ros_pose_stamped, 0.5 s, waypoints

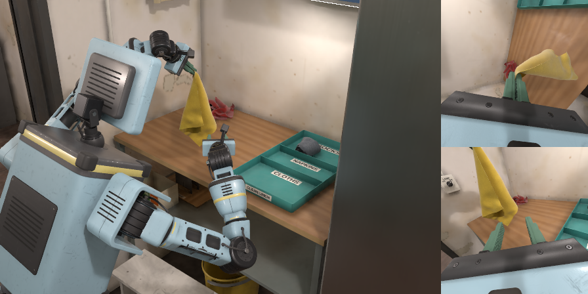R 586 -89 185, 71 70 -12, 70 -71 0, 46. L 673 115 371, 75 0 -66, -66 0 -75, 2. Base. Camera -555 -1113 969, 66 58 -47, 66 -75 0
right_pose: {position: {x: 0.5860, y: -0.0892, z: 0.1847}, orientation: {x: -0.692, y: -0.284, z: -0.614, w: 0.252}}
right_gripper: {position: 0.0459}
left_pose: {position: {x: 0.6730, y: 0.1155, z: 0.3709}, orientation: {x: -0.646, y: 0.644, z: -0.289, w: 0.291}}
left_gripper: {position: 0.0018}
base: {forward: 0.0000, left: 0.0000, turn_left: 0.000}

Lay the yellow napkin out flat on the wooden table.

right_pose: {position: {x: 0.6267, y: -0.0572, z: 0.1748}, orientation: {x: -0.626, y: -0.400, z: -0.563, w: 0.363}}
right_gripper: {position: 0.0489}
left_pose: {position: {x: 0.6732, y: 0.1155, z: 0.3708}, orientation: {x: -0.646, y: 0.644, z: -0.289, w: 0.291}}
left_gripper: {position: 0.0000}
base: {forward: 0.0000, left: -0.0001, turn_left: 0.000}
